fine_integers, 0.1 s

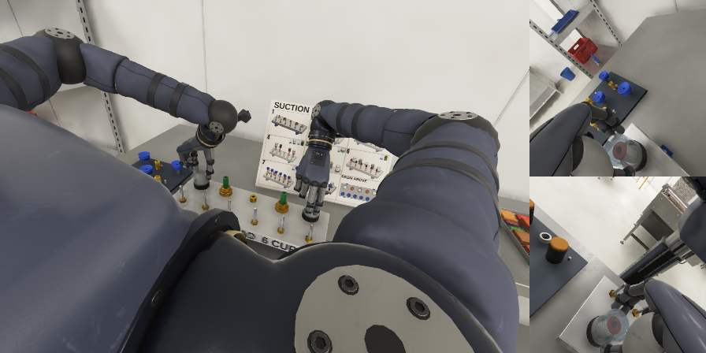R 519 -195 104, -1 1 -100, -100 -6 0, 44, tips 15 17 125, 24 76 125, 6 76 125, -10 41 66, -21 39 60. L 528 132 105, 1 0 -100, -34 -94 0, 44, tips 15 -17 125, 24 -76 126, 6 -76 125, -10 -40 66, -21 -39 59. Base. Camera 20 -189 489, 81 21 -55, 30 -95 8
51880,-19535,10442,-22865,21501,154,4389,1494,1728,12450,2359,7649,12547,596,7583,12524,-965,4068,6556,-2102,3920,5974,52764,13239,10491,-30951,5377,-117,4429,1495,-1660,12459,2403,-7598,12561,635,-7581,12526,-955,-4014,6560,-2144,-3926,5943,0,0,0

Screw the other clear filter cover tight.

51896,-19669,10394,-23057,21305,-37,3612,1494,2128,12450,2359,7149,12547,596,7083,12524,-968,4070,6571,-2155,3931,5885,52591,13183,10479,-30969,5122,-6,2452,1495,-2160,12459,2403,-6998,12561,635,-7081,12526,-954,-3944,6568,-2135,-3904,5945,-8,0,2
